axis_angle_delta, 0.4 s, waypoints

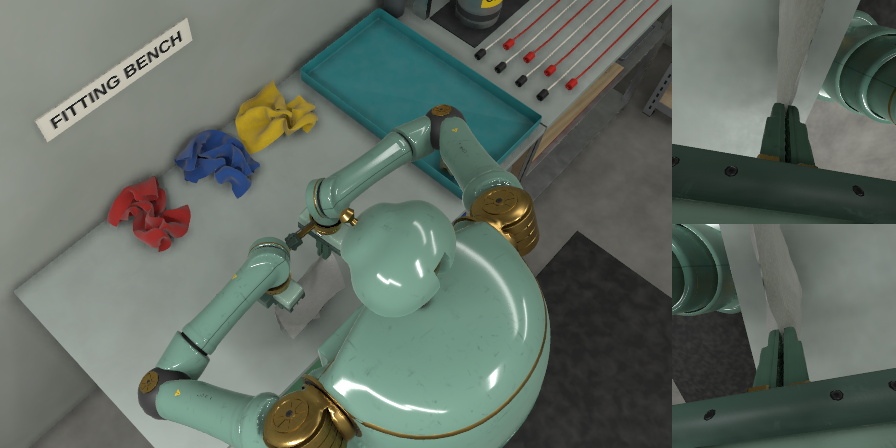R 369 -72 971, 0 6 -100, 99 10 1, 3. L 357 73 964, 1 -7 -100, -100 -10 -1, 2. Base. Camera -127 427 2330, 34 -36 -87, -73 -69 1

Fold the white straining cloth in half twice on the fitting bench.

right position: 0.0 -0.2 -0.2; gripper: 0.2
left position: 0.0 -0.1 0.1; rotation: 0.82 -0.09 -0.57 0.1; gripper: 0.1
base: 0.0 0.0 0.0
